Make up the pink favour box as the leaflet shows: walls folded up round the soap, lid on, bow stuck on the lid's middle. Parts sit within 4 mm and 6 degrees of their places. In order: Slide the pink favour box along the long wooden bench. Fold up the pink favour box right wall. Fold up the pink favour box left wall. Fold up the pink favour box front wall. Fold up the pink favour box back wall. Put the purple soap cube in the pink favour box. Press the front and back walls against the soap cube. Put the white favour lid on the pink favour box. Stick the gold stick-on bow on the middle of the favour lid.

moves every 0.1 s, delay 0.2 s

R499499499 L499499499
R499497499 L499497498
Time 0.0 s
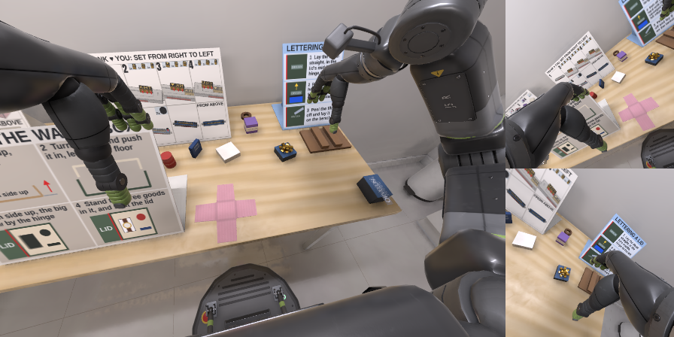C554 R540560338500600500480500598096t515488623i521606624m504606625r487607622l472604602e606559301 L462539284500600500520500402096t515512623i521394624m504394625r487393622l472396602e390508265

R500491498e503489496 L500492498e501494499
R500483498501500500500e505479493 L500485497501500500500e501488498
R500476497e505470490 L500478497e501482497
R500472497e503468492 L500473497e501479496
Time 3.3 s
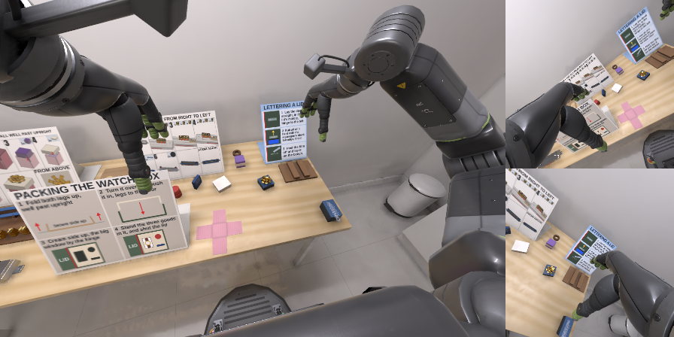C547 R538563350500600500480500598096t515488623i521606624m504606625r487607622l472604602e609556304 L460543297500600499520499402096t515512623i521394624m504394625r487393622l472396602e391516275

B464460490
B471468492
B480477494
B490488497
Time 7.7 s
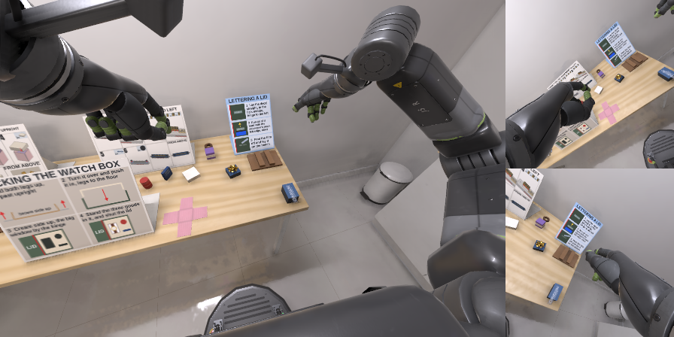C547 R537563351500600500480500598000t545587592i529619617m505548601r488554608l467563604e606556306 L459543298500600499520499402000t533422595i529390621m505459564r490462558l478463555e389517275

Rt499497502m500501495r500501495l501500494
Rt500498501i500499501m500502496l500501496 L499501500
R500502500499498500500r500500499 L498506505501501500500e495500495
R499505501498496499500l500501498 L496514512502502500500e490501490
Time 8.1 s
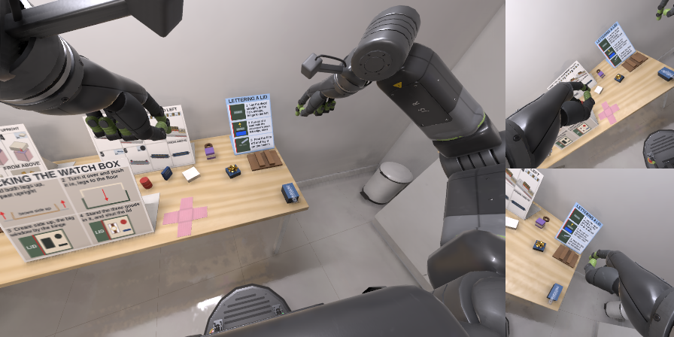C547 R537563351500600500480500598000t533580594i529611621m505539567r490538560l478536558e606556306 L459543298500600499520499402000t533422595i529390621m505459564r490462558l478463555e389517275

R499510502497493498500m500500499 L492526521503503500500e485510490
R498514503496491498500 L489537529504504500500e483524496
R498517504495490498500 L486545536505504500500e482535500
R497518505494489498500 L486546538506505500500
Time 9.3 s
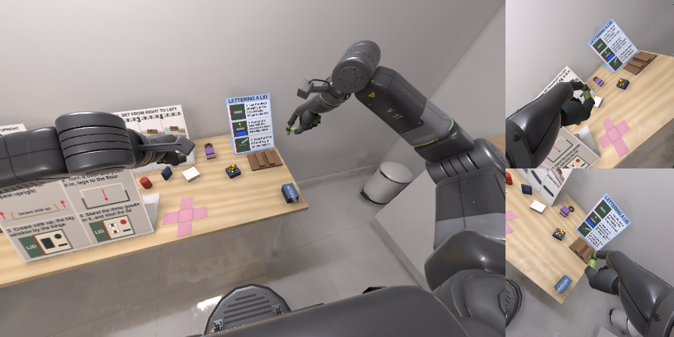C547 R536580355507598482461519590000t533578595i529610622m505541564r490538559l478537555e604562307 L447584326499599512505512401000t533422595i529390621m505459564r490462558l478463555e374545269

R494521502491532500500 L480553483499504499500
R494520502492532500500e490499508 L480553482499504499500
R495520503491532500500e491491508 L480552482499504500500
R496519503492531499500e491489508 L480552484499503500500
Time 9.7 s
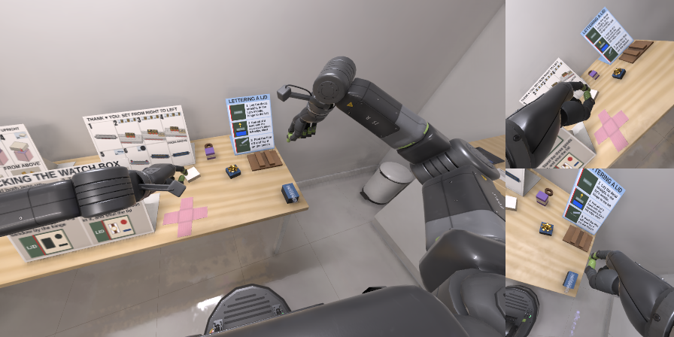C547 R534588356497596471497529596000t533578595i529610622m505541564r490538559l478537555e600564310 L440604321500599512500512401000t533422595i529390621m505459564r490462558l478463555e368556258

R496516502493526500500e493491506 L479550490499503500500
R497512501495521500500e494493505 L476550496
R499506500497513500500 L474548503
R500503500 L475544508
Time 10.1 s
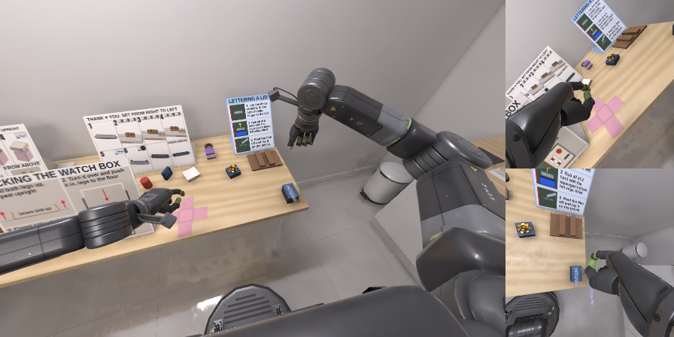C547 R531596357485592464533539586000t533578595i529610622m505541564r490538559l478537555e596561313 L433624316501599510495510401000t533422595i529390621m505459564r490462558l478463555e364563246

R500500499500502500500 L480533509
R500500499 L487521507
R501499499500500500500 L494509503
hold
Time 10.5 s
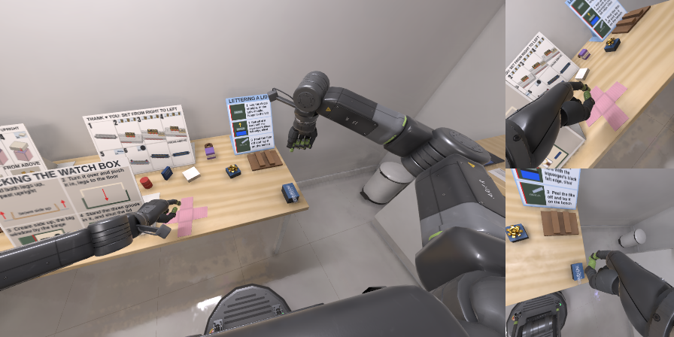C547 R531597358480591463543542580000t533578595i529610622m505541564r490538559l478537555e596560314 L424641318501600510495510401000t533422595i529390621m505459564r490462558l478463555e364568242

R501499499 L500499499
hold
hold
hold
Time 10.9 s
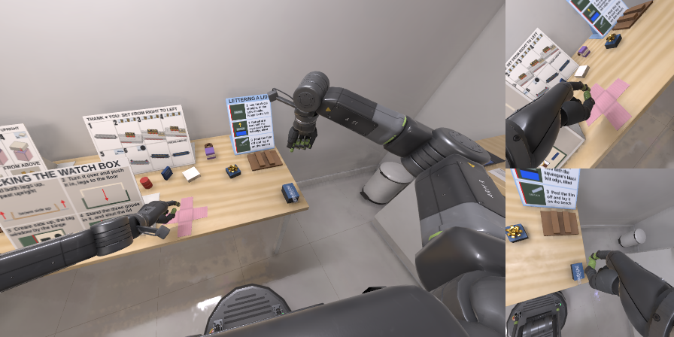C547 R531598358480591463543542580000t533578595i529610622m505541564r490538559l478537555e596560314 L422644319501599510495510401000t533422595i529390621m505459564r490462558l478463555e364568242

L501499499500501500500
R501498498 L501498499
hold
R501498498
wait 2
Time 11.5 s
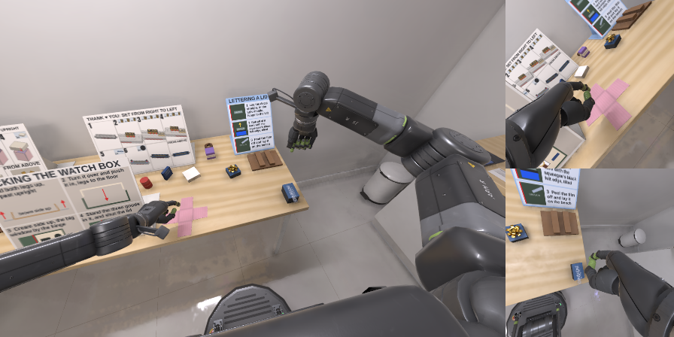C547 R531597357480591463543542580000t533578595i529610622m505541564r490538559l478537555e596560314 L422643319501600510494510401000t533422595i529390621m505459564r490462558l478463555e364568242

L501508498
L501519498e503507505
L501533498e506515508
L500540499e507519508
L501538499e508520508
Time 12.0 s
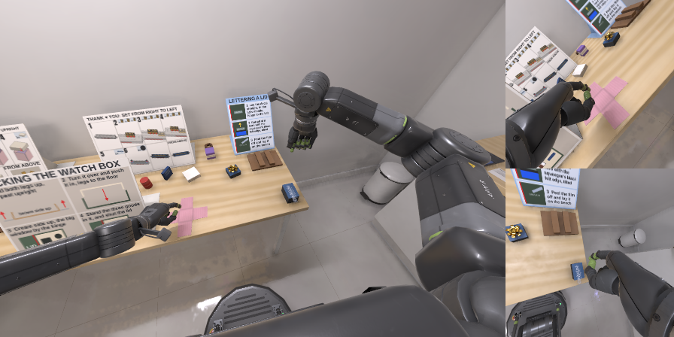C547 R531597357480591463543542580000t533578595i529610622m505541564r490538559l478537555e596560314 L422648319501600510494510401000t533422595i529390621m505459564r490462558l478463555e364570243

L500529499501499501500e506516506
L501517499
L502509499
L507503500
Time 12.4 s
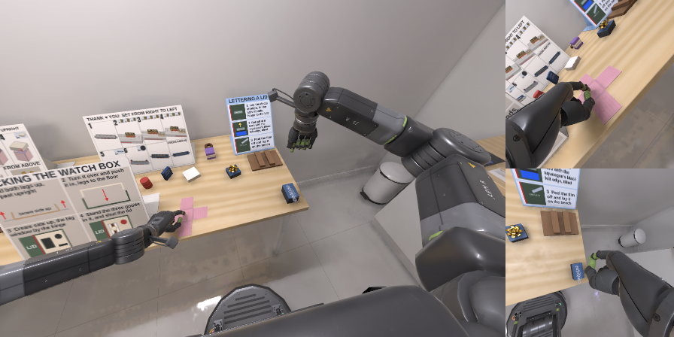C547 R531597357480591463543542580000t533578595i529610622m505541564r490538559l478537555e596560314 L422661319501599510494510401000t533422595i529390621m505459564r490462558l478463555e367576245

L512500502
L521499506
L528499509
L532499512
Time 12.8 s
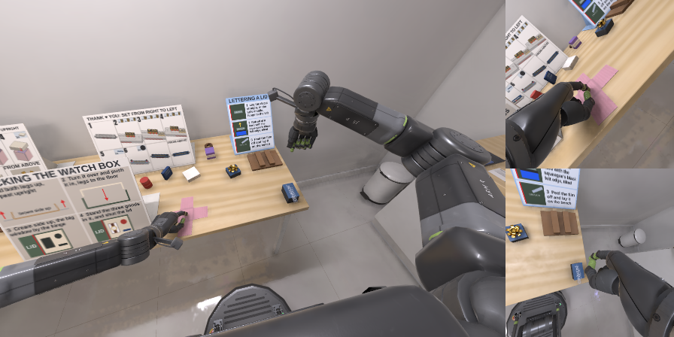C547 R531597357480591463543542580000t533578595i529610622m505541564r490538559l478537555e596560314 L425663320500599511495511401000t533422595i528390621m505459564r490462558l478463555e368578247

L533499513e516511526
L533499513e518510527
L533499512i501501501
L533499512
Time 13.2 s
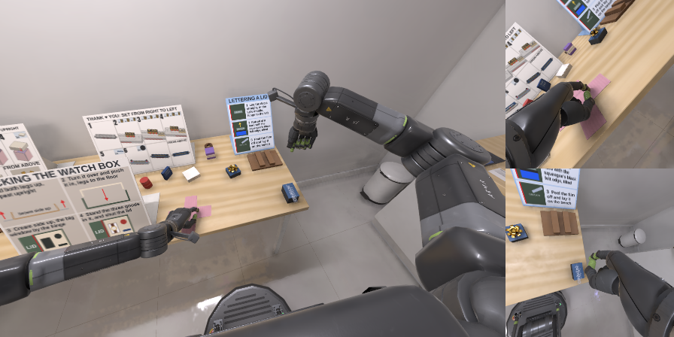C547 R531597357480591463543542580000t533578595i529610622m505541564r490538559l478537555e596560314 L437663324500599511494511401000t533422595i528390621m505459564r490462558l478463555e373583255

L533499512
L534500512
L534501511i501500500e524510524
L536501511i500501500e525509524
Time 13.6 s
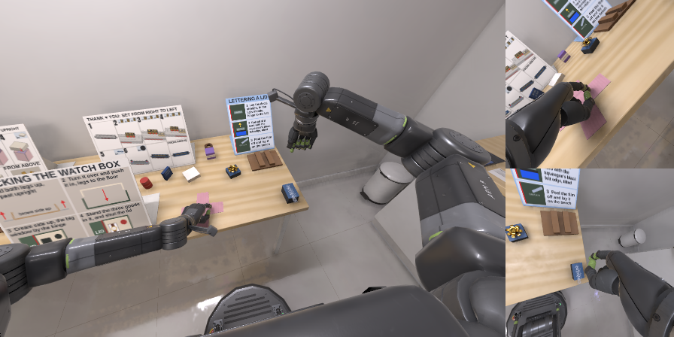C547 R531598357480591463543542580000t533578595i529610622m505541564r490538559l478537555e596560314 L449663329500599511495511401000t533422595i529390622m505459564r490462558l478463555e380588264

L534500511e526508523
L534500512i500501500e527509521
L532500512i500502500e526507519
L525500509
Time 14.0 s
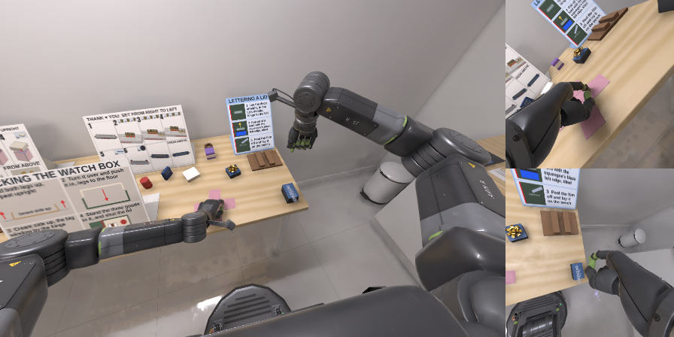C547 R531598357480591463543542580000t533578595i529610622m505541564r490538559l478537555e596560314 L462663334500599511495511401000t533422595i529389621m505459564r490462558l478463555e390592273

L516499506
L507497502i501502501
L502492500i501501501
L499482499i501502501
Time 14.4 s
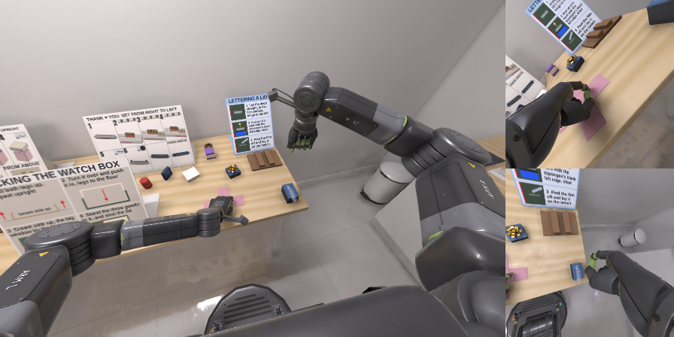C547 R531598357480591463543542580000t533578595i529610622m505541564r490538559l478537555e595560314 L470663337500599511495511401000t533422595i528390621m505459564r490462558l478463555e398594278

L498472499i500499500
L497460499499499499500e490480506
L495453500497497499500e490475508
L487454499493490499500e491475508
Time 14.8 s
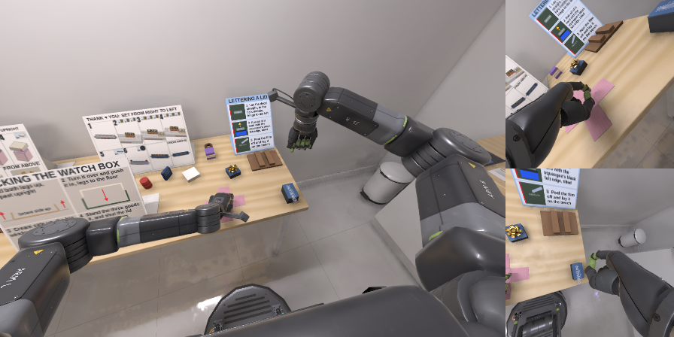C547 R531598357480591463543542580000t533578595i529610622m505541564r490538559l478537555e596560314 L471656337500599511495511401000t533422595i529391622m505459564r490462558l478463555e397592279

L478463496489483498500e491479504
L471471495485478497500
L466474495483475497500
L463473496482473496500
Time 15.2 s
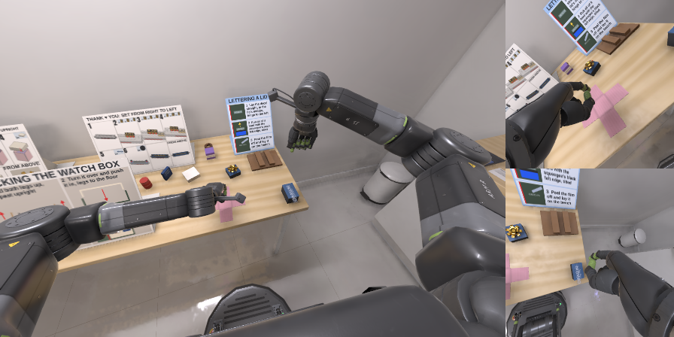C547 R531597357480591463543542580000t533578595i529610622m505541564r490538559l478537555e595560314 L465641336502600501510501400000t533422595i529390621m505459564r490462558l478463555e393583282

L461471497483472495500
L459464500486472494500
L456459502487472493500
L456455504489473493500e484476493
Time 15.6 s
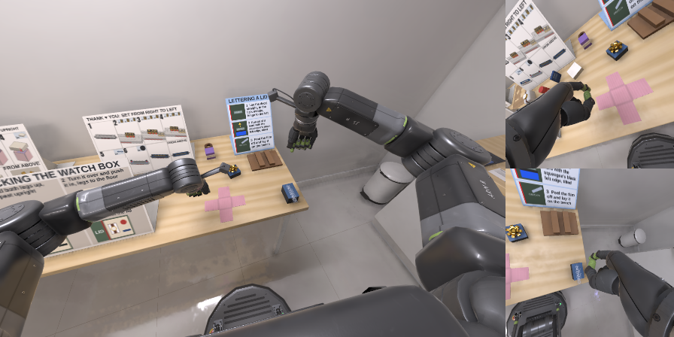C547 R531598357480591463543542580000t533578595i529610622m505541564r490538559l478537555e596560314 L452630334511598481542478412000t533422595i529390621m505459564r490462558l478463555e389578281

L459457504490474493500
L468464503492479494500
L477475501494485496500
L488486500496492498500
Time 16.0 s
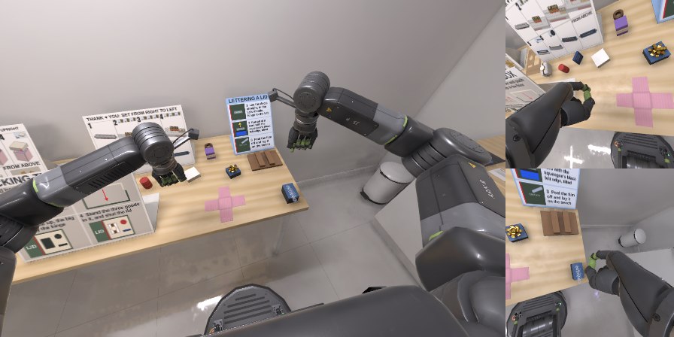C547 R531597357480591463543542580000t533578595i529610622m505541564r490538559l478537555e596560314 L437614336528593475566462435000t533422595i529390621m505459564r490462558l478463555e383570278

hold
hold
hold
hold
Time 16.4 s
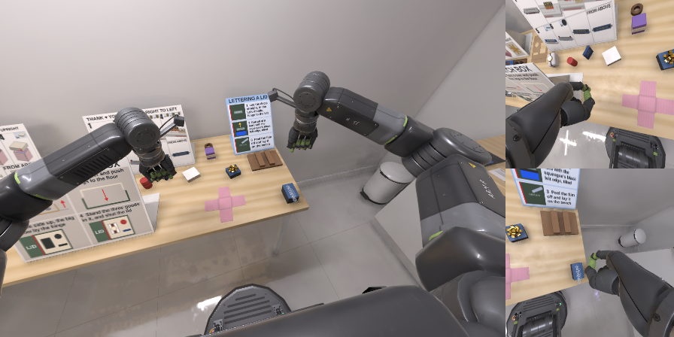C547 R531597357480591463543542580000t533578595i529610622m505541564r490538559l478537555e596560314 L433609336533591474571457444000t533422595i529390621m505459564r490462558l478463555e382567277

hold
hold
L499500499
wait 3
R496504498498503503500 L501502499500497497500
R490510498496507506500 L502507500499494493500
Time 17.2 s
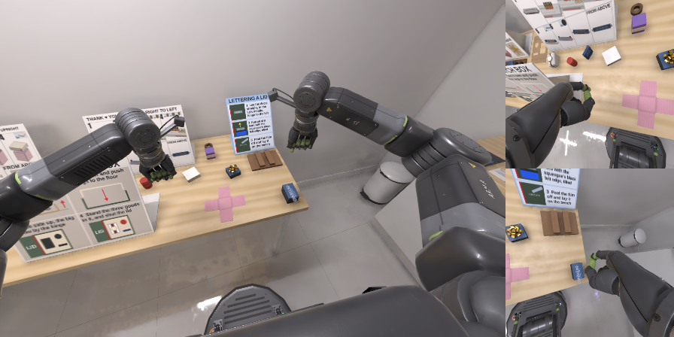C547 R531597357480591463543542580000t533578595i529610622m505541564r490538559l478537555e596560314 L433610336533591474571458444000t533422595i529390621m505459564r490462558l478463555e382567277

R481521496492512511500 L504514501497488487500
R474529495489517515500 L505520503496483482500
R468537494486520518500 L506525503495479478500
R466539494486522519500 L506527502495478476500
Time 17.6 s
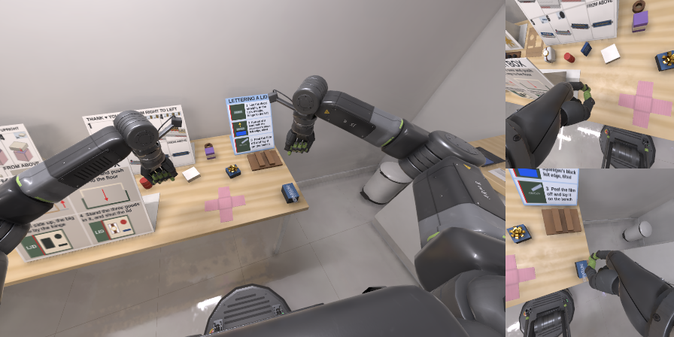C547 R527601357471587461546549574000t533578595i529610622m505541564r490538559l478537555e595563314 L434612337542587475571451450000t533422595i529390621m505459564r490462558l478463555e381570276

R464539493486523520500 L507528502494478475500
R465539492485524521500 L508529502494478475500
R466538492485524521500 L507529502494478475500
R467539492485523521500 L507529502495477476500e497523479
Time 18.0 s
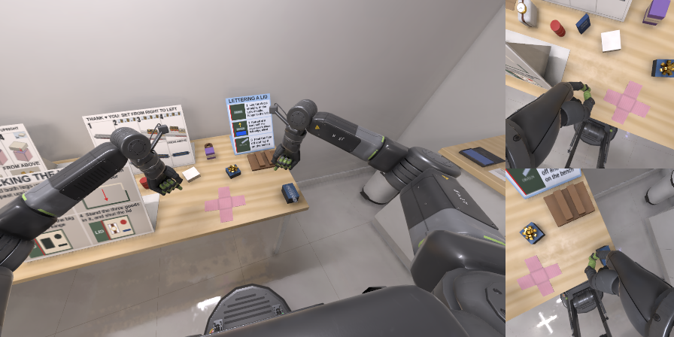C547 R514615354441569458549572550000t533578595i529610622m505541564r490538559l478537555e592574313 L438622338571568485564428473000t533422595i529390621m505459564r490462558l478463555e380579270

R467537492486522520500 L507526502495478477500
R469534492487521518500 L507524501495480478500
R476527494490517514500 L506519500496484483500
R484519496494512510500 L505513500497488488500
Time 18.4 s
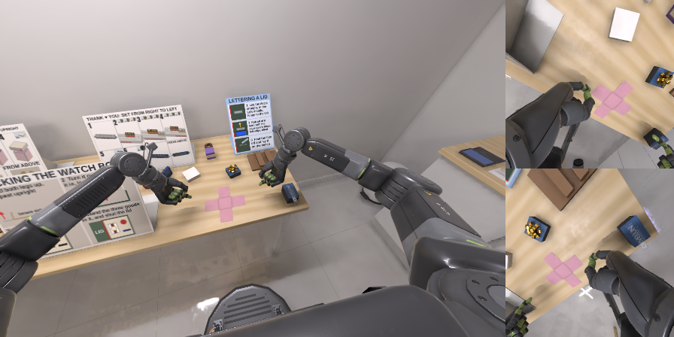C547 R500629352415542469537590520000t533578595i529610622m505541564r490538559l478537555e591587309 L442631340591542505542410495000t533422595i529390621m505459564r490462558l478463555e379588263

R492509498497506505500 L503506500499494494500
hold
R500499499
L501499499
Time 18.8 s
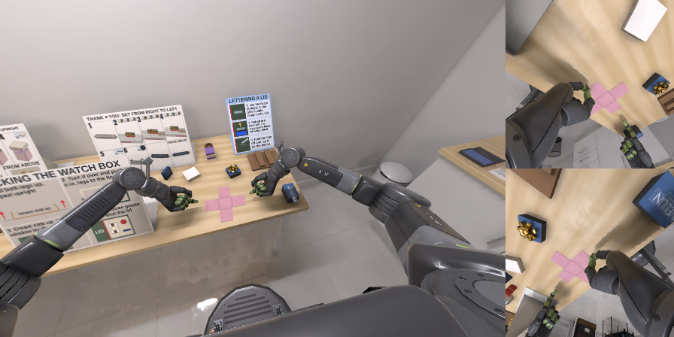C547 R492637351405527481526596505000t533578595i529610622m505541564r490538559l478537555e589594305 L444637341595526519525403505000t533422595i529390621m505459564r490462558l478463555e380593258

hold
hold
hold
L501498499
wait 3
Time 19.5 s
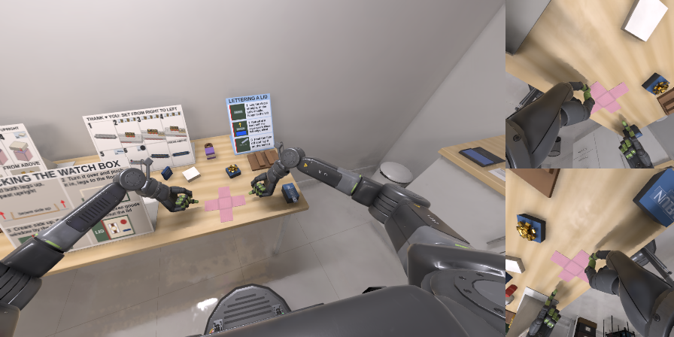C547 R492637351405526481526596505000t533578595i529610622m505541564r490538559l478537555e589594305 L444637341595526519525403504000t533422595i529390621m505459564r490462558l478463555e380594258

R498507499 L503507500
R495515498 L505515500
R493524497 L507524501
R494524497 L506525502
R496519497 L505519501
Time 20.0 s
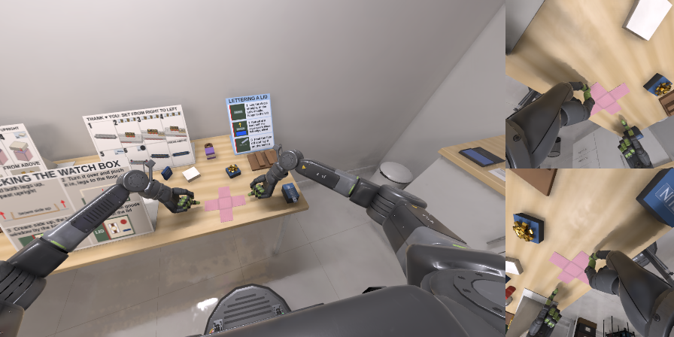C547 R491640351405526481526596505000t533578595i529610622m505541564r490538559l478537555e588596305 L445640342595526519525403504000t533422595i529390621m505459564r490462558l478463555e381595258

R496511497 L504511500
R495503498 L505504499
R491501497 L508501500
R490496497500500501500 L510497500i500497499
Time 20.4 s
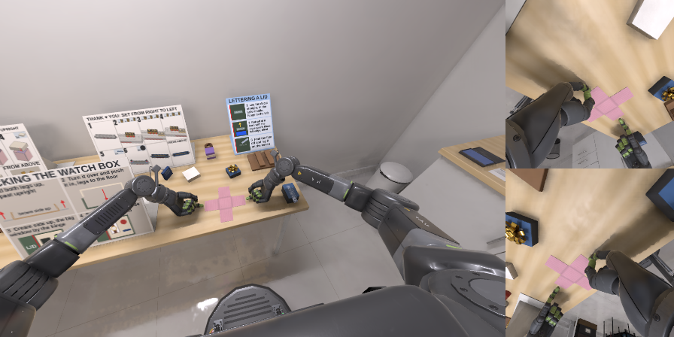C547 R489647350405526481526596505000t533578595i529607622m505541564r490538559l478537555e585599304 L446647342595526519525403504000t533422595i529392622m505459564r490462558l478463555e384598259

R491492498i500503498 L509493501i500496498
R492485498i501503498 L509487500i500496498
R492481499 L509482500
R491477497i500499500 L510477499i500501501
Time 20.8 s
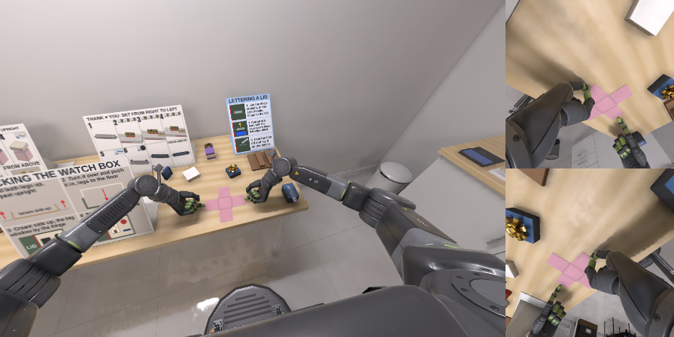C547 R486646350405527482526596505000t533578595i529612620m505541564r490538559l478537555e584599305 L449646343594527519526404505000t533422595i529388620m505459564r490462558l478463555e384598260

R489477495i500496502 L513476500i500502501
R485479495i499494503 L516479501i500504502
R482483495i499493504 L519483502i499507503
R481487494i499492504 L520487503
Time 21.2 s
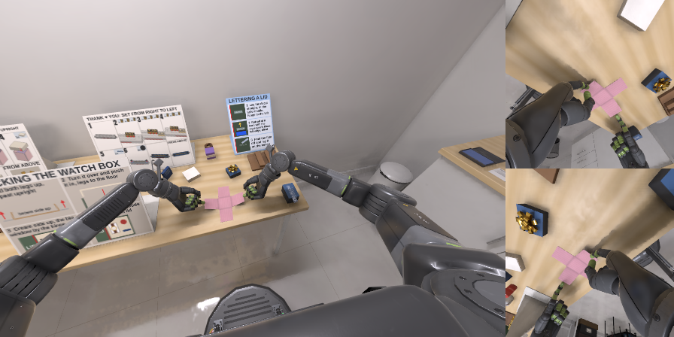C547 R484638350405527482527596505000t533578595i530616618m505541564r490538559l478537555e584597306 L452638343594527520527404505000t533422595i530382618m505459564r490462558l478463555e384596261

R482492494 L519492502i499508504
R495499497 L509500500i499510504
R511502502i500501499 L491503498i500503501
R523508502 L480509495
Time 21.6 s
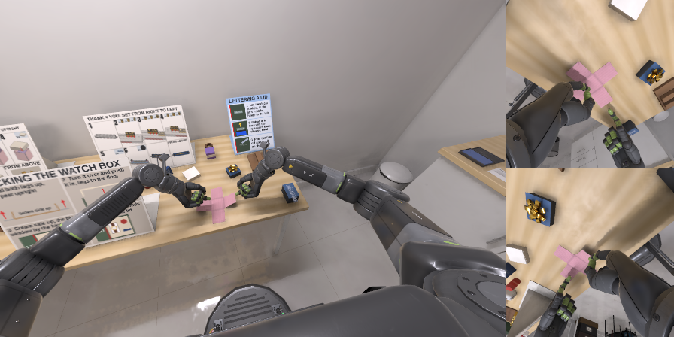C547 R478634348405527481526596505000t533578595i529608622m505541564r490538559l478537555e581596309 L458635344594527519527404505000t533422595i529389621m505459564r490462558l478463555e385595264

R525512502i500502499 L477512493i500498499
R523510503 L478511494
R518506503 L482506496i500499500
R511502502 L489503498
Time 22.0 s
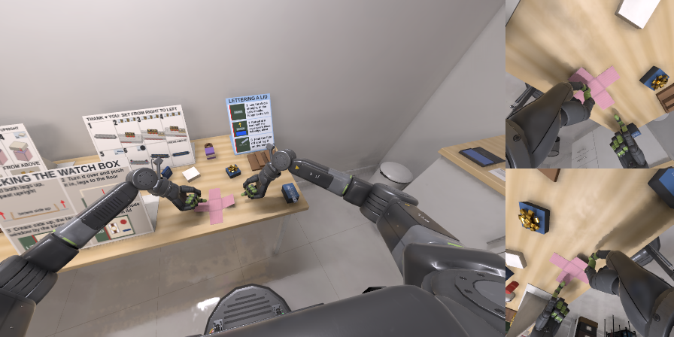C547 R485637349405526481525597505000t533578595i529610621m505541564r490538559l478537555e584596307 L451638343595526519525403504000t533422595i528391621m505459564r490462558l478463555e384596261

L495500499
L499499499
hold
hold
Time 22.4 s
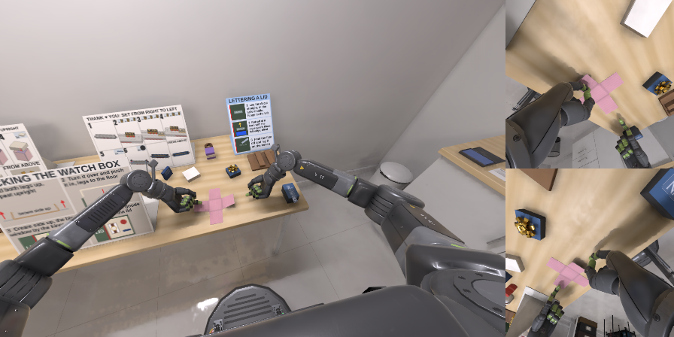C547 R489639350405526481525597505000t533578595i529610621m505541564r490538559l478537555e587596305 L447640342595526519525403505000t533422595i529390621m505459564r490462558l478463555e382596259

L493499497
L485499495500499500500e492494494
R502499500 L476500492
R504500500 L473500492500499500500
R512501503 L479505493
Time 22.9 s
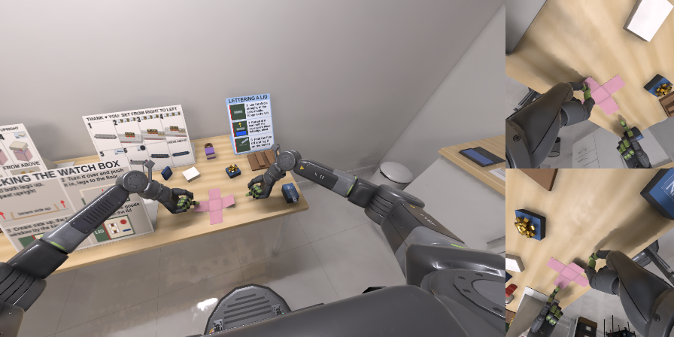C547 R489639350405526481525597505000t533578595i529610621m505541564r490538559l478537555e587596305 L443640341595526520525403505000t533422595i529390621m505459564r490462558l478463555e381595258

R518503504500499499500 L489508496
R520502505 L499509498
R516501504500499500500 L503507500
R510500502 L508504501
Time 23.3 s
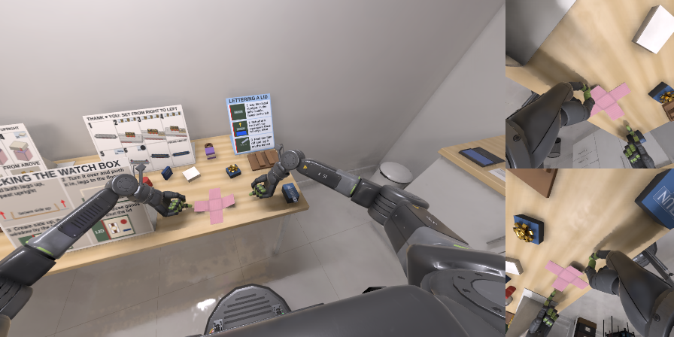C547 R494640352406526481526596505000t533578595i529610621m505541564r490538559l478537555e589595304 L436642339595526520525403505000t533422595i529390621m505459564r490462558l478463555e379594254

L514501502
L521499503
L526499504
R500499499 L528499505
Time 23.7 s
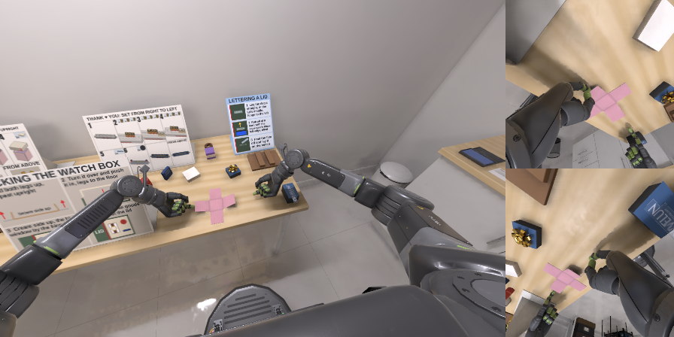C547 R497640352406526480526597505000t533578595i529610621m505541564r490538559l478537555e591595304 L440644340595526520525403505000t533422595i529390621m505459564r490462558l478463555e380595255

L528499505
L526499504
L522498503
L513496501
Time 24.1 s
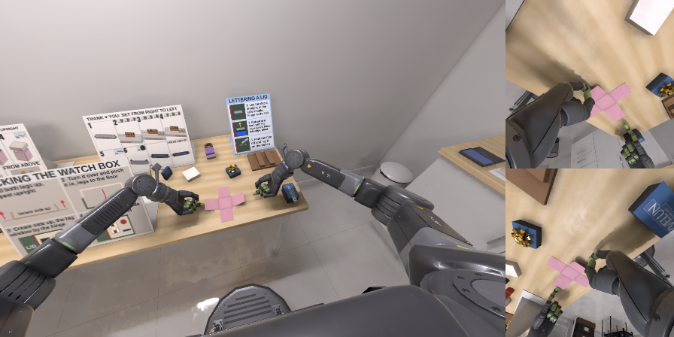C547 R497640352406526480526597505000t533578595i529610621m505541564r490538559l478537555e591595303 L450644342595526520525403505000t533422595i529390621m505459564r490462558l478463555e383597259

L503493498
L494492496
L491491495
L493493496
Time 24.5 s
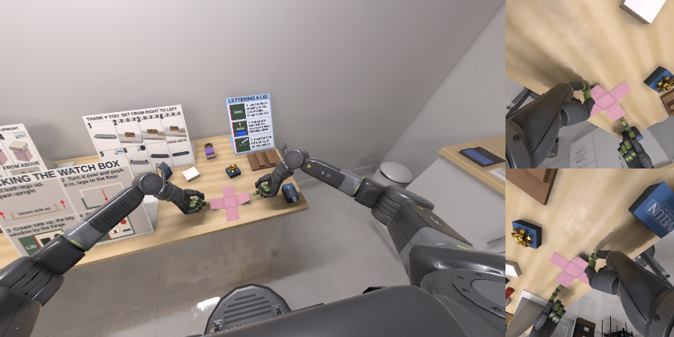C547 R497640352406526480526597505000t533578595i529610621m505541564r490538559l478537555e590595303 L454642342594526520525403505000t533422595i529390621m505459564r490462558l478463555e385598261

hold
hold
hold
hold
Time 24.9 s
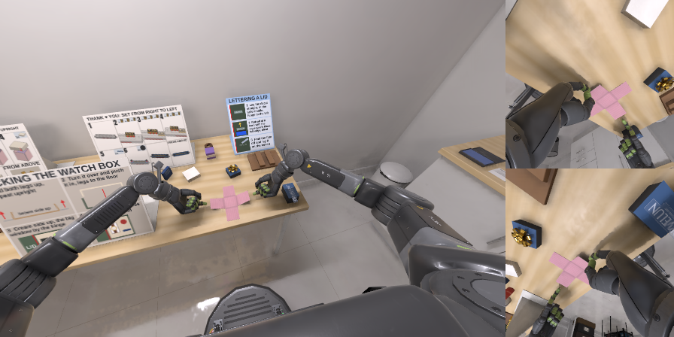C547 R497640352406526480526597505000t533578595i529610621m505541564r490538559l478537555e591595304 L452640341595526520525403505000t533422595i529390621m505459564r490462558l478463555e383597260

hold
L499499499
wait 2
L501497496500499500500
L504496491500498500500
R499502500501499500500 L515496483
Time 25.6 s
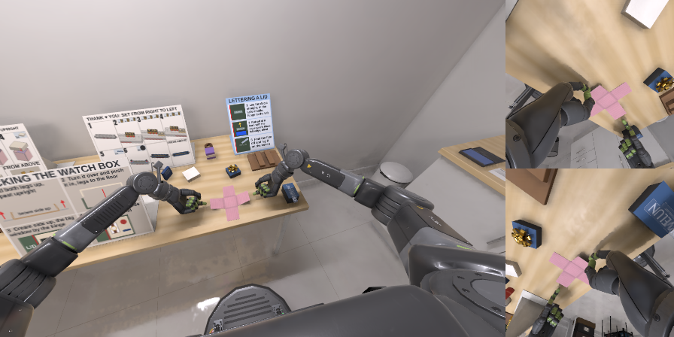C547 R497640352406526480526597505000t533578595i529610621m505541564r490538559l478537555e591595303 L451640341595526520525403505000t533422595i529390621m505459564r490462558l478463555e383597259

R498505501501498500500 L528497477500498500500
R497507502500498500500 L543500477e505506499
R497507502 L553502482e513509508
R498505502500499500500 L556505493
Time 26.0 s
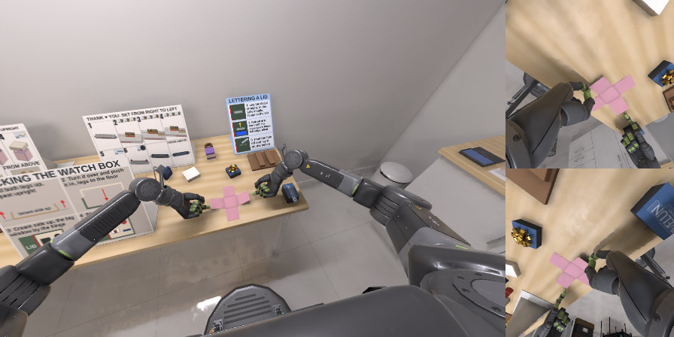C547 R496641353406526479525596506000t533578595i529610621m505541564r490538559l478537555e590595304 L458640336594526523525403506000t533422595i529390621m505459564r490462558l478463555e382597257

R499503501 L551507502
L535509505
R499499498 L519510503
R497501497 L506510500
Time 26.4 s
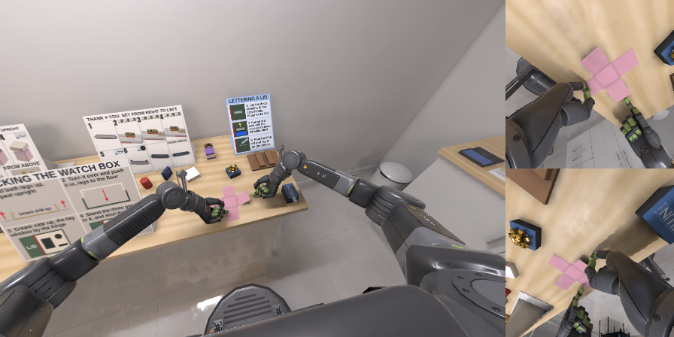C547 R495644354406526478525597506000t533578595i529610621m505541564r490538559l478537555e587596304 L478642334594526523525403506000t533422595i529390621m505459564r490462558l478463555e389602261

R495502497 L501510499
R490502497 L499507499
R486499497 L499505499
R481493496
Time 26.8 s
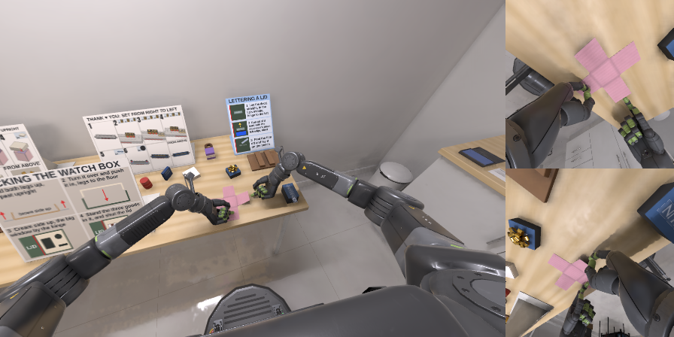C547 R494645353406526478525597506000t533578595i529610621m505541564r490538559l478537555e587597304 L481646334594526523525403506000t533422595i528391622m505459564r490462558l478463555e393605263

R479487495 Li501497499
R477483493 L500501499i501496498
R475484493 Li501495498
R473490492 Li501494498
